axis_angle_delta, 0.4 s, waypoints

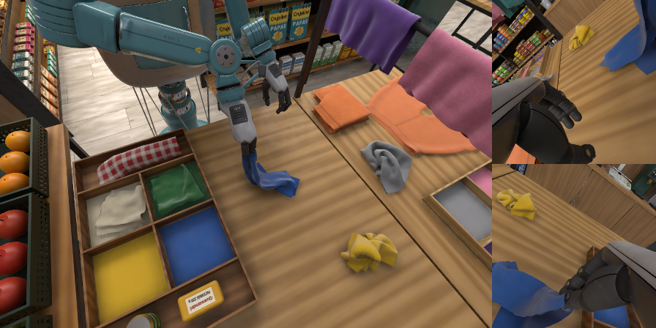R 591 97 913, 4 13 -99, 98 -21 1, 0, tips 15 41 126, 22 49 125, 4 47 126. L 421 274 854, 8 3 -100, -94 -34 -9, 35, tips 15 -21 124, 21 -72 125, 4 -72 125. Base. Camera 888 -68 1379, -47 25 -85, 42 91 4

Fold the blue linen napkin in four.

right position: -0.3 -1.7 -1.8; rotation: -0.34 0.09 0.94 4.5; thumb: 0.4 3.1 -1.3; index: -0.3 -1.9 -0.9; middle: 0.1 -0.9 -0.5
left position: 2.7 -1.0 -0.1; rotation: 0.03 -0.14 -0.99 9.1; gripper: 2.6; thumb: 0.0 -0.5 -0.1; index: 0.0 0.3 -0.1; middle: 0.0 0.2 -0.1
base: 0.0 0.0 0.0
